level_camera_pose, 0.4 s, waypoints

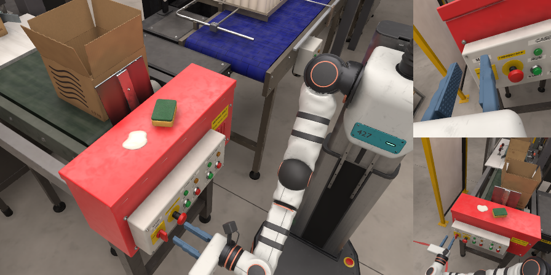R -44 773 397, -84 0 55, 55 0 84, 36. Camera 1708, 1 73 69, 100 -1 0
R489693349416500555555500584036

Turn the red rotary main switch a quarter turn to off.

R489694349
